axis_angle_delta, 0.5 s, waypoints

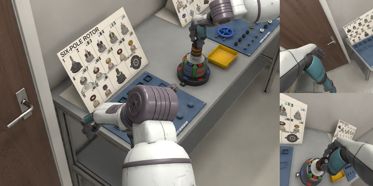R 684 -431 196, 0 1 -100, 72 -70 -1, 27, tips 24 34 153, 35 81 155, 9 82 154. L 585 357 436, 0 0 -100, -100 0 0, 119, tips 21 14 152, 30 -130 154, 6 -130 154. Camera 219 851 1242, 36 -60 -72, -86 -51 0

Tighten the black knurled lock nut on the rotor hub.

right position: 0.0 -0.1 -0.1; rotation: -0.02 0.01 -1.00 48.4; gripper: 2.8; thumb: 0.1 0.0 0.0; index: 0.0 0.0 0.0; middle: 0.0 0.1 0.0
left position: 0.0 -0.1 0.1; rotation: 0.11 -0.69 -0.72 0.1; middle: 0.0 0.0 0.0
